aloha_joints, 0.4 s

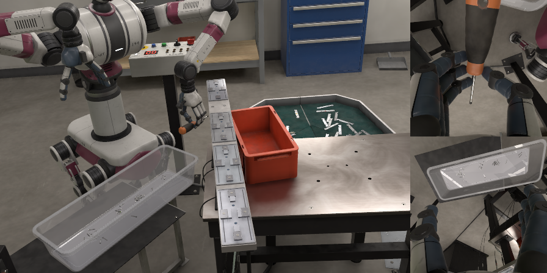R joints 169 59 57 122 121 91 145, 481 -280 533, 0 0 -100, 0 100 0, 126, tips 0 -75 145, 23 74 147, 0 74 147, -23 74 147. L joints 127 34 43 129 -109 -54 113, 457 174 207, 3 2 -100, -96 -27 -4, 20, tips 0 13 143, 23 -24 146, 0 -24 146, -23 -15 145. Torso joints 90. Camera 1711 -818 1045, -67 56 -50, 68 73 -8
[2.217, 0.597, 0.747, 2.246, -1.907, -0.940, 1.964, 0.16, 0.000, 0.013, 0.143, 0.023, -0.024, 0.146, 0.000, -0.024, 0.146, -0.023, -0.015, 0.145, 2.950, 1.033, 0.986, 2.126, 2.104, 1.588, 2.523, 1.00, 0.000, -0.075, 0.145, 0.023, 0.074, 0.147, 0.000, 0.074, 0.147, -0.023, 0.074, 0.147, 0.090]

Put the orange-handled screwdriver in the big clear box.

[2.118, 0.314, 0.867, 2.089, -1.842, -0.949, 2.024, 0.04, 0.000, 0.002, 0.139, 0.023, -0.016, 0.144, 0.000, -0.015, 0.144, -0.023, -0.012, 0.145, 2.952, 1.035, 0.987, 2.126, 2.105, 1.588, 2.523, 1.00, 0.000, -0.075, 0.145, 0.023, 0.074, 0.147, 0.000, 0.074, 0.147, -0.023, 0.074, 0.147, 0.090]
